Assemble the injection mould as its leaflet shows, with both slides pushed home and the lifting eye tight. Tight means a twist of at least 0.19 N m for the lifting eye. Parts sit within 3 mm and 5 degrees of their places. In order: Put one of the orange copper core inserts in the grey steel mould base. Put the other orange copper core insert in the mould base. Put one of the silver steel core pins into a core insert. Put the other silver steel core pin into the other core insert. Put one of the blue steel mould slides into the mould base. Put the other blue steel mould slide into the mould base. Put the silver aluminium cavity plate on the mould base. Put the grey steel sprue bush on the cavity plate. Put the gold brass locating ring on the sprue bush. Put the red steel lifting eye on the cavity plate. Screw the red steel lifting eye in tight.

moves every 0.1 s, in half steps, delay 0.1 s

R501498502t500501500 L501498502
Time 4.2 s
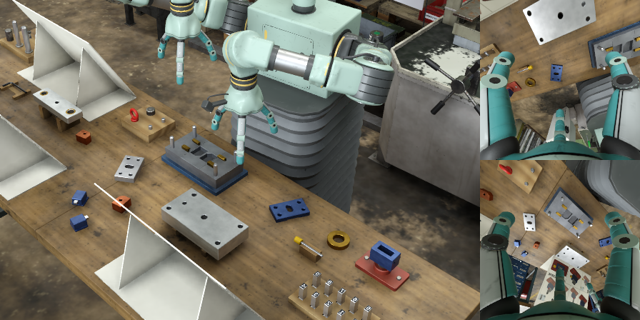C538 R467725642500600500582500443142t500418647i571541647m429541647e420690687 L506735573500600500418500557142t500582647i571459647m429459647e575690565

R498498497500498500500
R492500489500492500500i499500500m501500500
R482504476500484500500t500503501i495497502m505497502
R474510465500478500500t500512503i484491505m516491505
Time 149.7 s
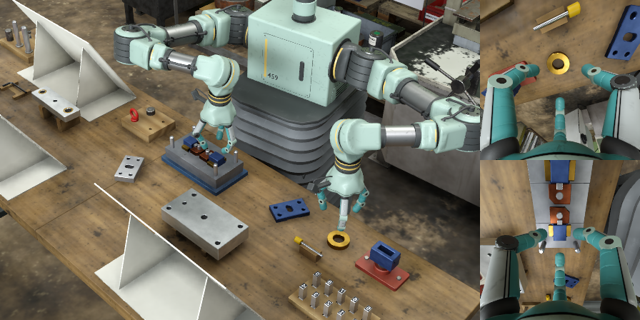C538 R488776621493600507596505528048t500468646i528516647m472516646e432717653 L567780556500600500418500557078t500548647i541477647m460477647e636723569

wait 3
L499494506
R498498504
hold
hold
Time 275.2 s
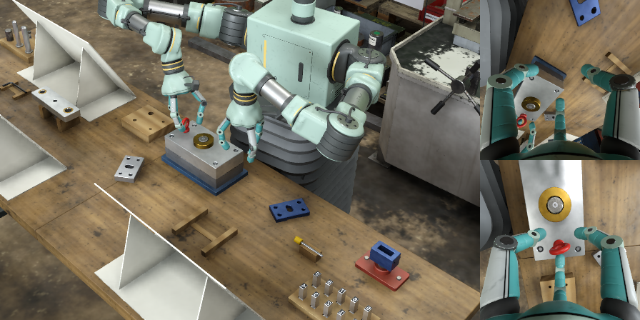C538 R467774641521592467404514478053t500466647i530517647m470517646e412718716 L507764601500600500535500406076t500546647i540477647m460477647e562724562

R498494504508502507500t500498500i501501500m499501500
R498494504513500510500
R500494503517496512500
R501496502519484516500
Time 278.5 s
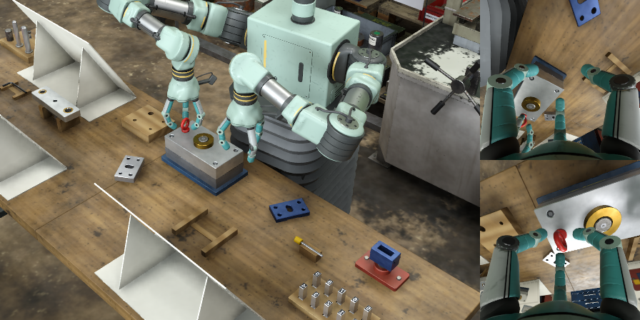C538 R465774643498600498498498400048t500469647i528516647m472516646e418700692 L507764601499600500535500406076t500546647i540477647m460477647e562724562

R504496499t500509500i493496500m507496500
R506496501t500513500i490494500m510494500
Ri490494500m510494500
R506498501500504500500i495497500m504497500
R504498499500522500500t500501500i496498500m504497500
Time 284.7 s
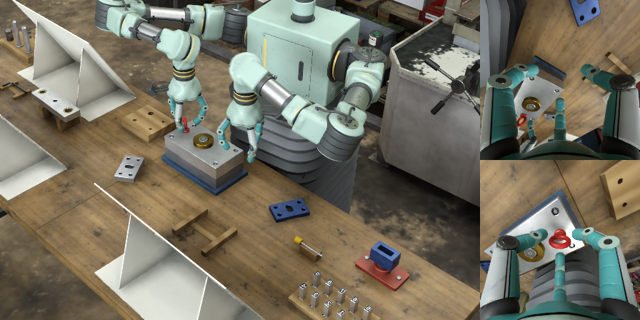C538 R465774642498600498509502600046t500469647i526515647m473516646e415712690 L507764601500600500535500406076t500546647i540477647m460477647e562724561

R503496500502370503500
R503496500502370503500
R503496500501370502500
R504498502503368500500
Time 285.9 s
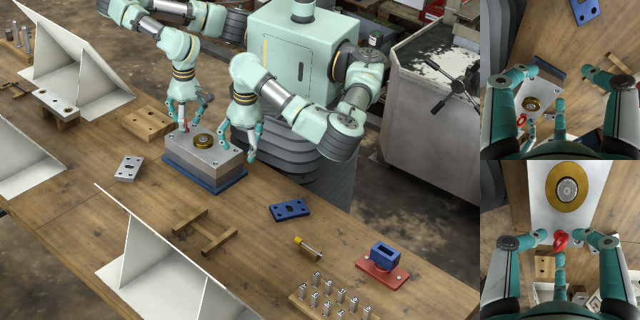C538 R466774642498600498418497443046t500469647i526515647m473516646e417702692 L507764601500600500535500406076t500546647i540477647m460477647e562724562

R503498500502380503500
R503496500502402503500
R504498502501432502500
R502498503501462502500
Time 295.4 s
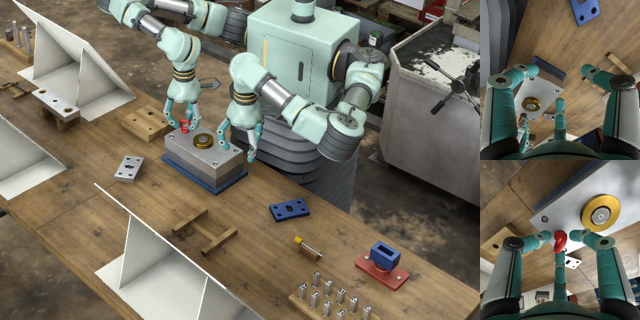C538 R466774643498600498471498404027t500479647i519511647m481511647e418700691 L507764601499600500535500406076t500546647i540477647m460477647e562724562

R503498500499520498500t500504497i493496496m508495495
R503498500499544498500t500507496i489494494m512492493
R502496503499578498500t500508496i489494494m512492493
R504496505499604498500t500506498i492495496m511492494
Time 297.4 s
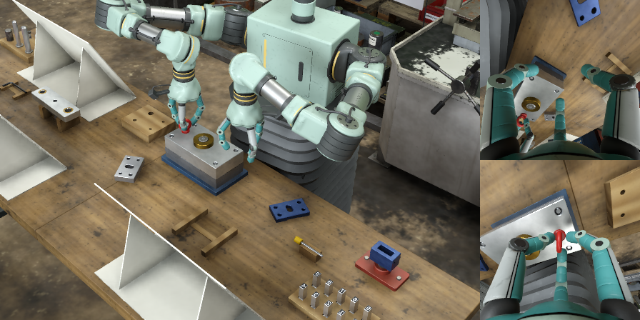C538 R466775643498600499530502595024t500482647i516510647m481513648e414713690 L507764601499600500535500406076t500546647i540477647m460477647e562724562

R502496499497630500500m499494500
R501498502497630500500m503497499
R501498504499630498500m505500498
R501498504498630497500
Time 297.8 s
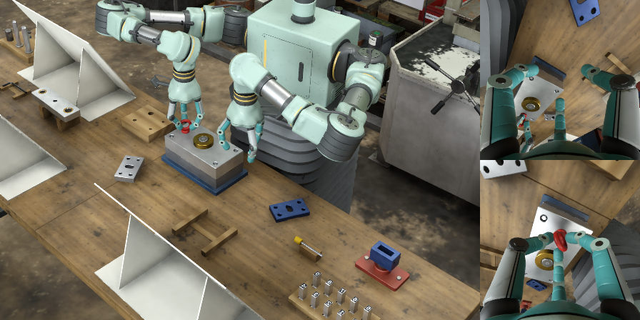C538 R465775642498600498587503549022t500481647i516509646m482508647e414717689 L507764601499600500535500406076t500546647i540477647m460477647e562724562

R502498503498630497500e498522497
R502498503498630497500t500501499
R504498505499630498500m501500500
R504498505499628498500t500502499
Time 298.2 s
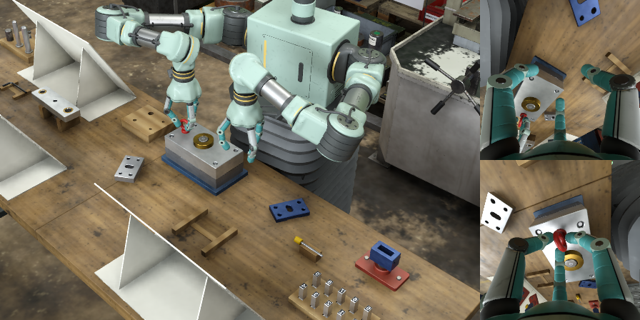C538 R465774642498600498597501477022t500481647i516509646m483509647e413721688 L507764601499600500535500406076t500546647i540477647m460477647e562724562

R504498505499610498500
R505498504499586498500
R505498504499552498500m502500500
hold
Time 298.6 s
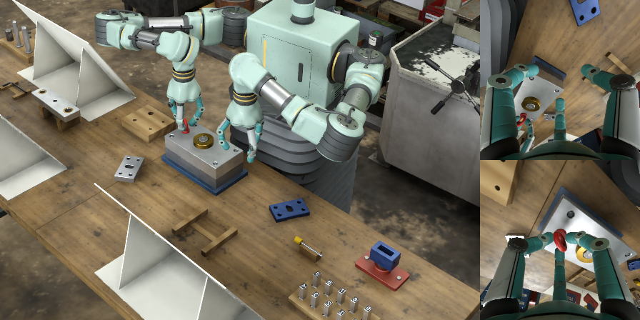C538 R465775642498600498571500429022t500481647i516509646m483509647e413724688 L507764601500600500535500406076t500546647i540477647m460477647e562724562

Rt500502499
hold
hold
Rt500492500i507504500m494505499
Rt500486500i511506500m489508499
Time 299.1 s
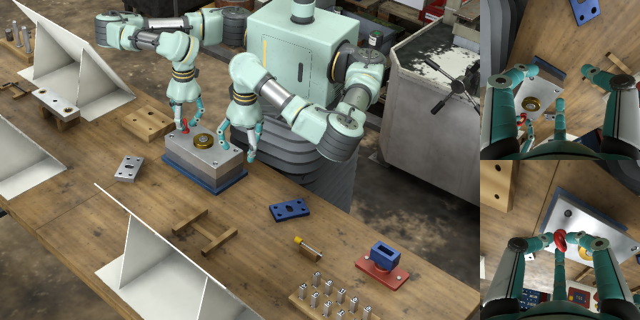C538 R465775642498600498568500427022t500481646i516510646m483509647e413725688 L507764601500600500535500406076t500546647i540477647m460477647e562724562

Rt500485500m488509499
Rt500493500m493504500
Rt500499500m498500500
Rt500502500
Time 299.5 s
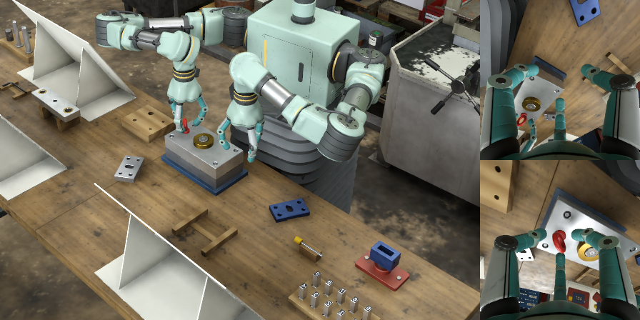C538 R466775643498600498569500427048t500467646i526515646m472517646e413725688 L507764601499600500535500406076t500546647i540477647m460477647e562724562

R503498500501488502500
R503498500501468502500
R503496500501436502500
R503496500501404502500
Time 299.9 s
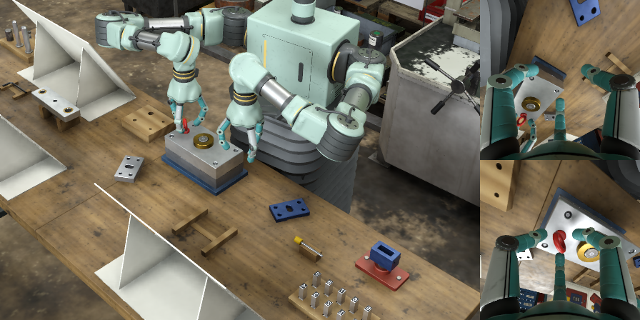C538 R466775643498600499575501434046t500469646i527515646m473516646e413724687 L507764601500600500535500406076t500546647i540477647m460477647e562724562

R501496502501380502500
R503498500502370503500
R503498500502366503500
R503498500502364503500e504468505
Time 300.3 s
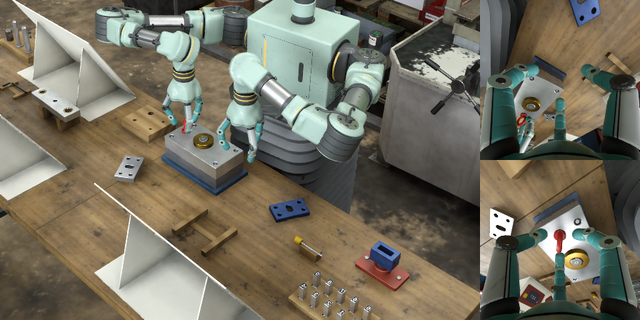C538 R465775643498600498600502495046t500469646i527515646m473516646e414720688 L507764601500600500535500406076t500546647i540477647m460477647e562724562

R503496500502364503500
R503496500502364503500
R504496502502364503500
R503498500504364502500
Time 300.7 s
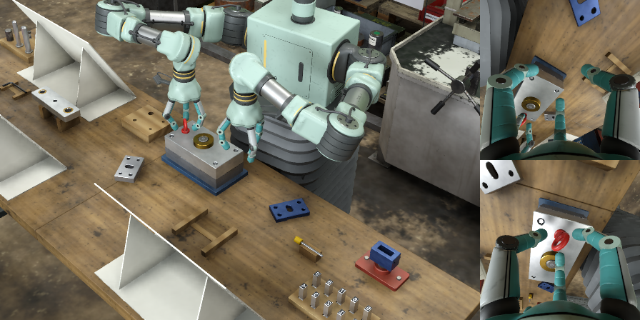C538 R465775642498600498574503567046t500469646i527515646m473516646e414715689 L507764601499600500535500406076t500546647i540477647m460477647e562724562

R501496502504364502500
R501498502504364502500
R501498502501364502500
R503498500501364502500
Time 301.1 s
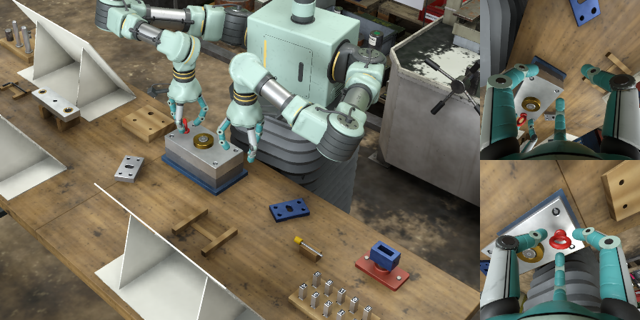C538 R465774642498600499505501600046t500469646i527515646m473516646e415712690 L507764601500600500535500406076t500546647i540477647m460477647e562724562

R503498500501364502500
R503496500502364503500e506476501
R503496500502364503500
R504496502502364503500
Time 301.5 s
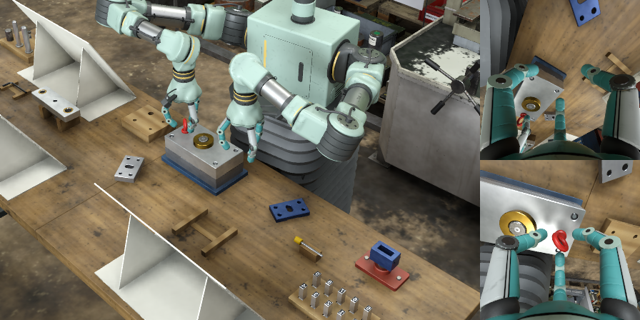C538 R465775642498600498433500575046t500469646i527515646m473516646e416708690 L507764601500600500535500406076t500546647i540477647m460477647e562724562

R504498502502364503500
R501498502502364503500
R501498502504364502500
R501498502504364502500
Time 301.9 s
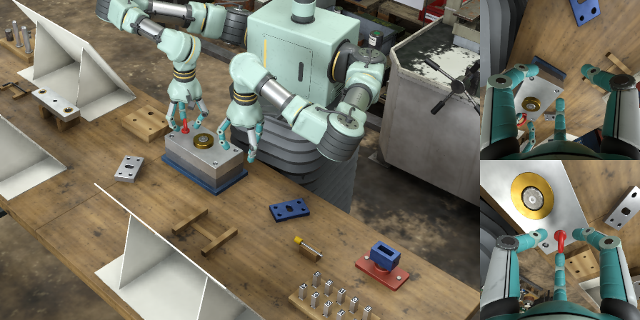C538 R466775642498600498400498506046t500469646i527515646m473516646e416705691 L507764601500600500535500406076t500546647i540477647m460477647e562724562

R503498500504364502500e506480501
R503498500501364502500
R503498500501376502500
R502498503501398502500
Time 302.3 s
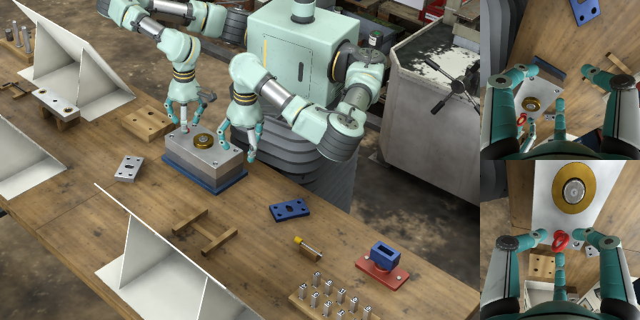C538 R466775642498600498425497434046t500469646i527515646m473516646e417702691 L507764601500600500535500406076t500546647i540477647m460477647e562724562

R501498502501428502500
hold
hold
hold
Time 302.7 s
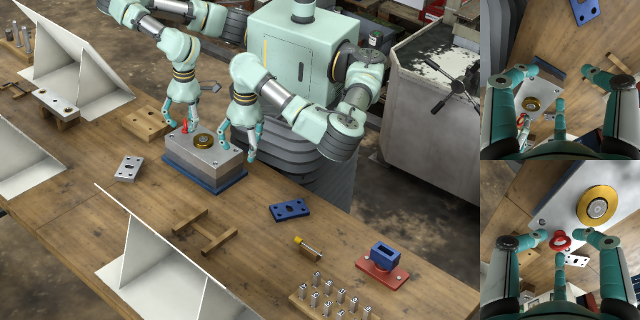C538 R466775642498600498457498410046t500469646i527515646m473516646e418701692 L507764601499600500535500406076t500546647i540477647m460477647e562724562

hold
R503498500500486500500t500504500i497498500m503499500
R503498500501474502500t500509500i492496500m507496500
R503498500501474502500t500511500i490494500m510495500
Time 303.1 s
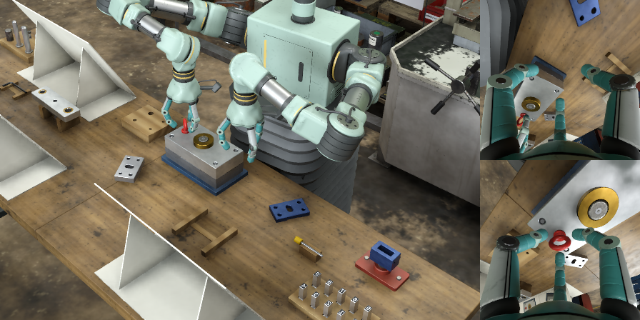C538 R466775642498600498463498407040t500473646i524514647m475514646e418701691 L507764601499600500535500406076t500546647i540477647m460477647e562724562

Rt500512500i490494500m510494500
R501498502500494500500t500501500i498499500m502499500
R501498502t500502498i496498498m503498498
Rt500506496i492496495m506496496
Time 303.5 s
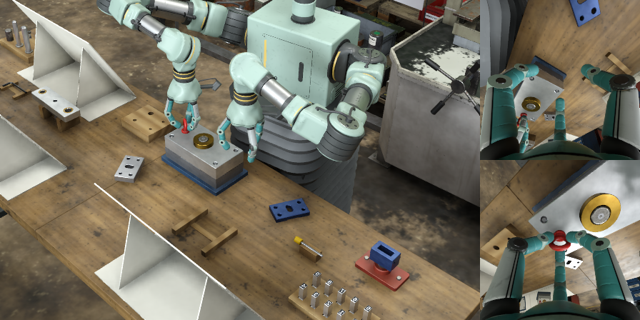C538 R466775642498600498470498405025t500479646i518510647m483510646e418701691 L508764601499600500535500406076t500546647i540477647m460477647e562724562

Rt500509495i488494493m510494494
hold
R500498500500504500500t500508497i490496496m506497497
R500496500500522500500i494498498m503498499
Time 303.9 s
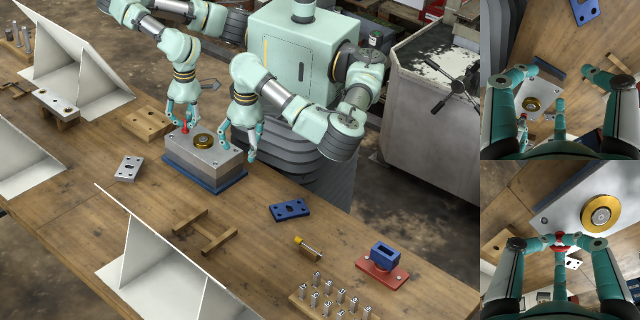C538 R466775643498600499470498405010t500484644i511504642m490506641e418701691 L508764601499600500535500406076t500546647i540477647m460477647e562724562

R500496500497546500500m503498499
R499496498497578500500t500506498i495500498m504497498
R500496500497604500500i493501498m505496498e496508498
R500496500497622500500t500504499i492500498m504497499
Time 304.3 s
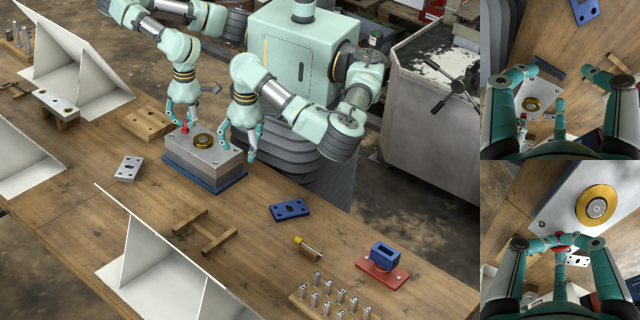C538 R466775642498600498438498421006t500488643i511501642m491506642e417702691 L508764601499600500535500406076t500546647i540477647m460477647e562724562

R500496500496630498500t500504499m504497498
R500496500498634497500t500504499i491501497m505496498
R500496503498634497500t500504499i491501497m506496497
R501496504498634497500t500504499
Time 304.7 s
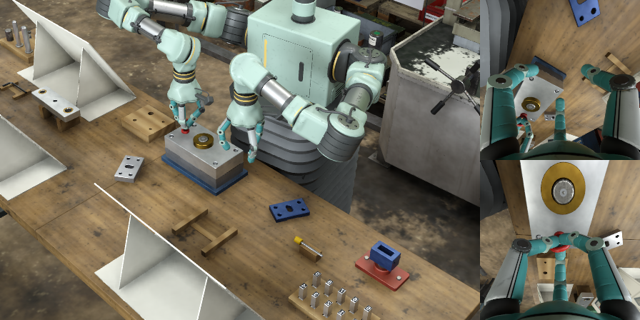C538 R466775642498600498401498484004t500491643i510500643m492505643e417705691 L507764601499600500535500406076t500546647i540477647m460477647e562724562

R501498504499632498500i491500497m506496497
R502498506499632498500t500504499e496514498
R502498506499632498500i490500496
R502496506497634500500i491501497
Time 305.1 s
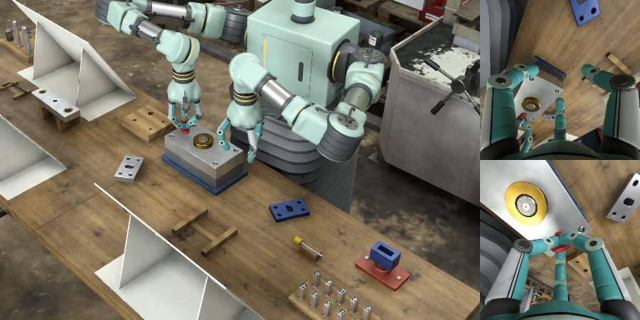C538 R465775642498600498417500556002t500492644i510500643m493506643e416708690 L507764601499600500535500406076t500546647i540477647m460477647e562724561

R505496506499634498500t500501500i494502499m502497499
R505496506498634497500t500500501i496503500m500498500
R506496505498632497500t500498501i497504501m499499501
R506498505498632497500i497504501m498500501
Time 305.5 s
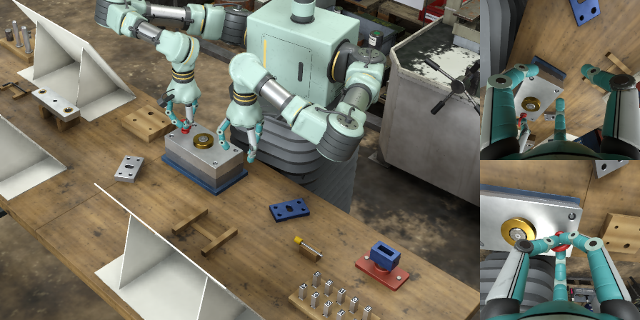C538 R465775642498600498478502598004t500491645i511500644m492506644e415711690 L507764601500600500535500406076t500546647i540477647m460477647e562724562

R506498505499632498500t500499501i497504501
R508498504499632498500t500499501i498505501m498500501
R507498502499632498500t500497501i499506501e498518491
R507498502499632498500t500499500i498505500
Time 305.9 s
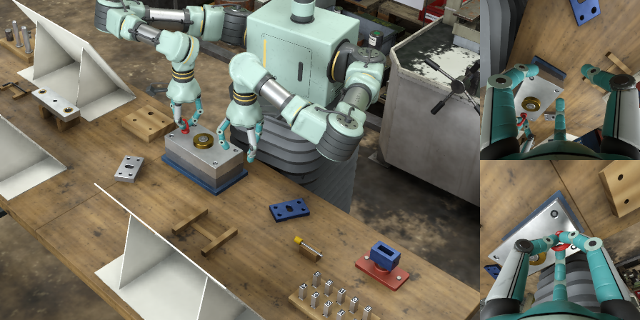C538 R465775642498600498550503586008t500489646i513500646m490506645e414715690 L507764601500600500535500406076t500546647i540477647m460477647e562724562

R507498502498632497500t500498500i499507500
R507498502498634497500t500501500i497505500
R507498502498634497500m499501501
R506498501498632497500
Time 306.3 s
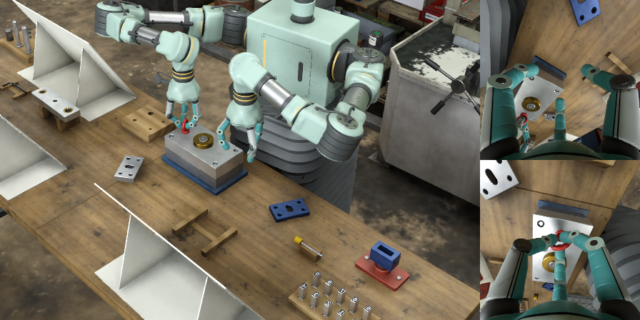C538 R465775643498600498596502528009t500487646i513500645m489506646e414718689 L507764601500600500535500406076t500546647i540477647m460477647e562724562

R507498500499632498500t500498500i499507501m499501501
R506498498499632498500t500498500
R506498498497630500500m499500500
R504498499497612500500t500502500i498506501
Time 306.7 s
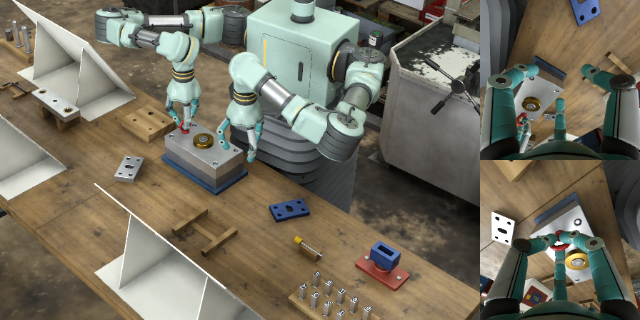C538 R465775643498600499589501455011t500486646i513501645m489507646e413723688 L507764601500600500535500406076t500546647i540477647m460477647e562724562

R503498498497588500500e499516496
R503498498499554498500
Rt500499500i500506501
hold
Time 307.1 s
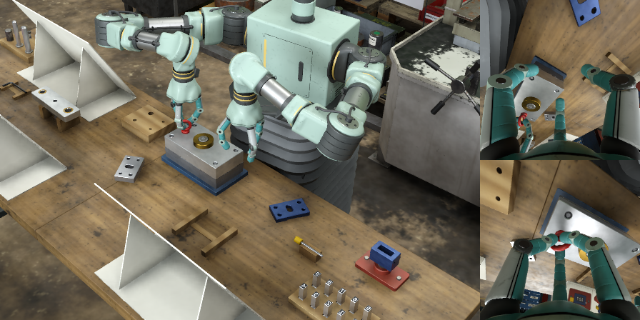C538 R465775643498600499566500424010t500487647i512501645m488507646e413725687 L507764601500600500535500406076t500546647i540477647m460477647e562724562

hold
Rt500502500i498505501
hold
Rt500501500i500504501m499501500
Rt500493500i506507502m493504501
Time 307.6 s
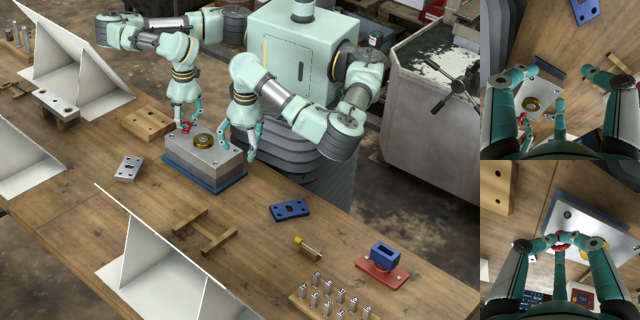C538 R465775643498600499565500424010t500487647i513501645m488507646e413725687 L507764601500600500535500406076t500546647i540477647m460477647e562724562

Rt500485500i513511502m487507501
Rt500484500i514512501m487508500
Ri512512500
Ri506508500
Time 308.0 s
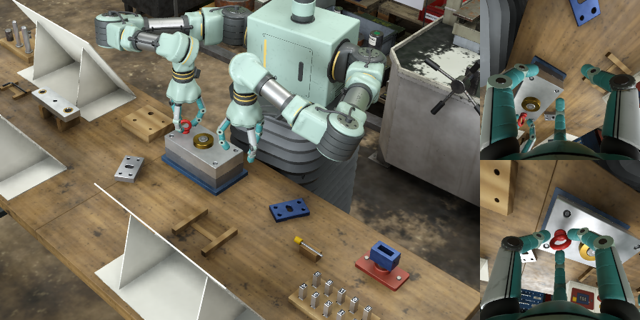C538 R465775642498600499565500424042t500471647i526512646m475514647e413725687 L507764601500600500535500406076t500546647i540477647m460477647e562724562

Ri502504500m498501500
Rt500499500i499501500
R503498500498490501500
R503498500500468500500
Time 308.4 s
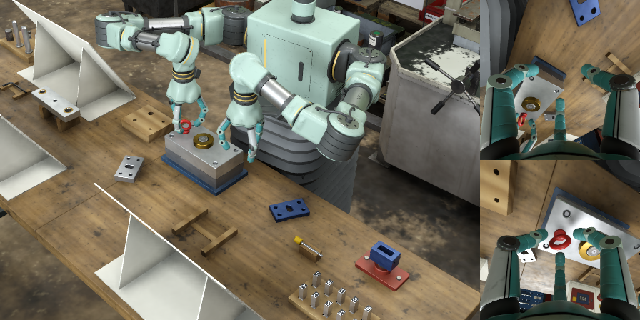C538 R465775642498600499565500424046t500469647i528516646m474515646e413725687 L507764601499600500535500406076t500546647i540477647m460477647e562724562

R503498500501436502500
R504496502501404502500
R504496502502382503500
R504496502502370503500
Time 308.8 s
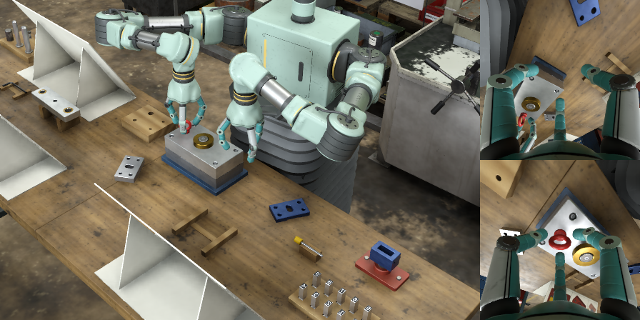C538 R465775642498600498592501462046t500469647i527516646m474515646e413722688 L507764601500600500535500406076t500546647i540477647m460477647e562724562

R503498500502366503500
R503498500502364503500
R503498500501364502500
R502498503502364503500
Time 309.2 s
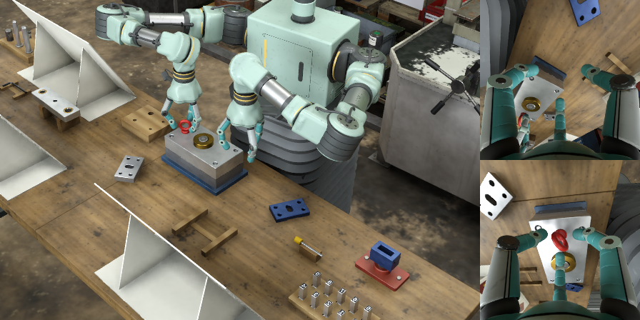C538 R465775642498600498593503537046t500469647i527516646m474515646e414718689 L507764601500600500535500406076t500546647i540477647m460477647e562724562

R502498503502366503500e504472505
R503498500502366503500
R503496500504366502500
R503498500504364502500
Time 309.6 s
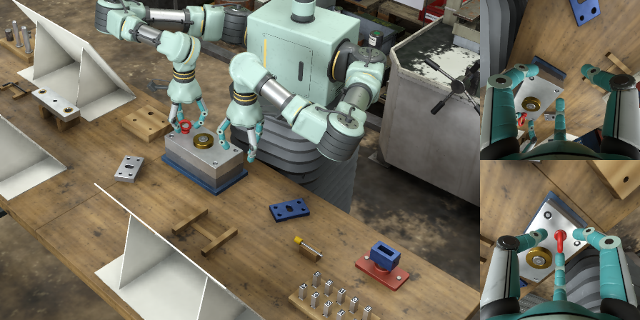C538 R465775642498600498540502592046t500469647i527516646m474515646e414714689 L507764601500600500535500406076t500546647i540477647m460477647e562724562

R501496502502364503500
R503496500501364502500
R504496502501364502500
R504496502502364503500
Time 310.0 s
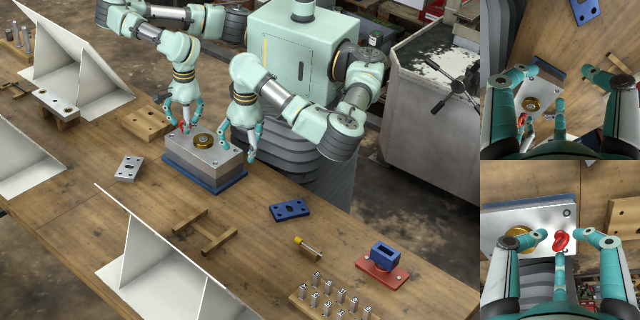C538 R465775642498600498464501593046t500469647i527516646m474515646e415710690 L507764601500600500535500406076t500546647i540477647m460477647e562724561

R504498502502366503500
R503498500502366503500
R501498502504366502500e508478504
R500498500504364502500
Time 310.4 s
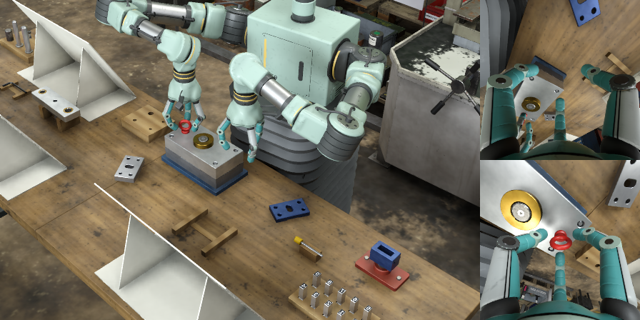C538 R466775642498600498409499541046t500469647i527516646m474515646e416707690 L507764601499600500535500406076t500546647i540477647m460477647e562724562

R501498502502364503500
R503496500501364502500
R503496500501364502500
R503498500504364502500
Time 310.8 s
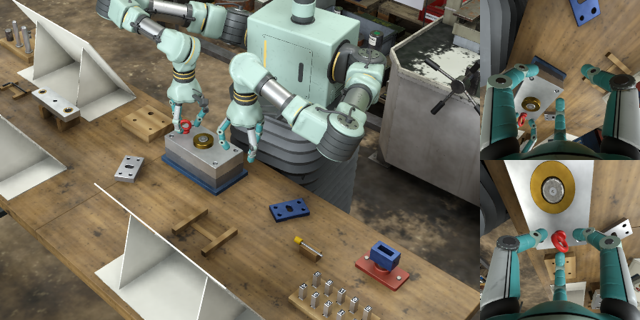C538 R466775642498600498406498465046t500469647i527516646m474515646e417704691 L507764601499600500535500406076t500546647i540477647m460477647e562724562

R503498500502366503500
R503498500502366503500e508480497
R503496500502376503500
R503496500501396502500
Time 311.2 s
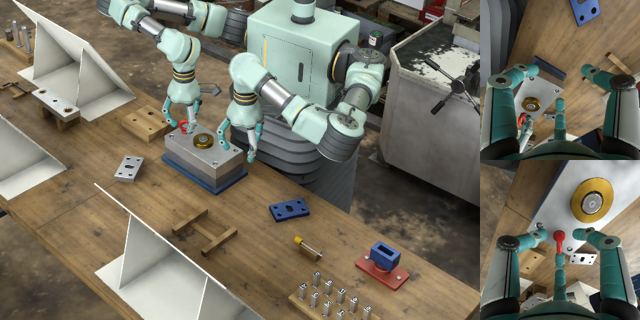C538 R466775642498600498457497410046t500469647i527516646m474515646e418701691 L507764601500600500535500406076t500546647i540477647m460477647e562724562

R504498502501428502500
hold
R501498502501484502500
hold
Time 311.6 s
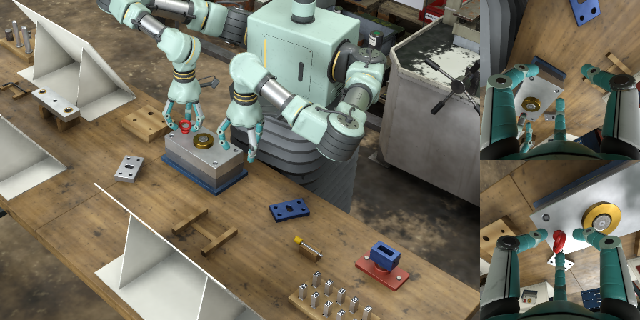C538 R466775642498600498488498401046t500469647i527516646m474515646e418700691 L507764601500600500535500406076t500546647i540477647m460477647e562724562

hold
hold
Rt500505500i497498500m503498500
R503500500t500513500i490494500m510494500
Rt500513500i490494500m510494500
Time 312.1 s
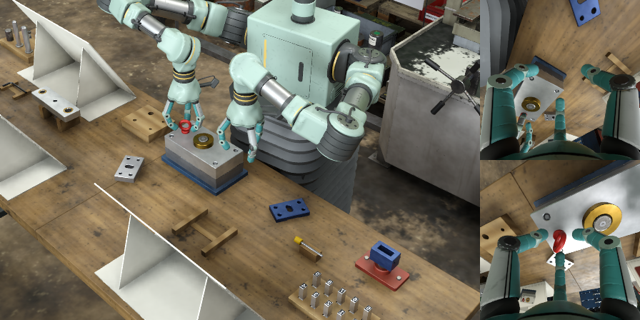C538 R466775642498600498488498401038t500474647i524514647m477514647e418700691 L507764601499600500535500406076t500546647i540477647m460477647e562724562

R503500500500504500500t500506500i490494500m510494500
R504498502499522498500t500505500i495497500m505497500
R504496502499546498500t500501500m501499500
R502498503499580498500t500504498i497498498m504497497
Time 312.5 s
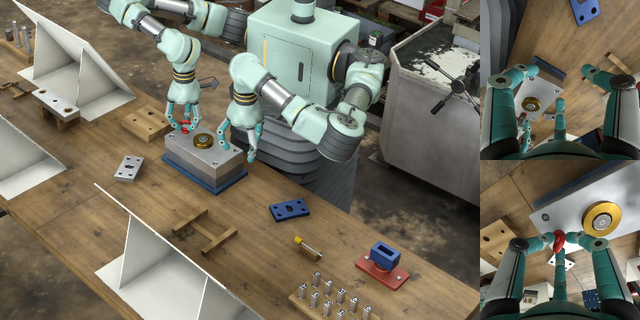C538 R466775642498600498478498402020t500483647i515509647m484511648e418700691 L507764601500600500535500406076t500546647i540477647m460477647e562724562

R502498503499608498500t500507496i493496495m509493494
R502500503499626498500t500512495i487493493m515489492
R502498503498632497500t500509496
R504498505498634497500e494514499
